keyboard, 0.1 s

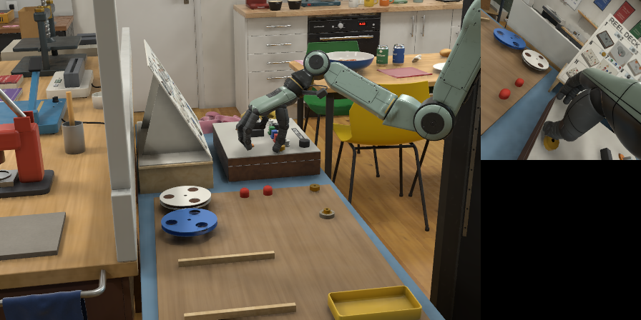R 47 553 1660, -18 98 -5, -95 -19 -24, 58, tips 30 18 148, 31 95 150, 8 95 150, -13 49 79. Base. Camera 656, -1 34 94, 100 2 0

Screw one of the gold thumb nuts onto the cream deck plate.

> d4 r1 w5 x2 thumb -2 0 0
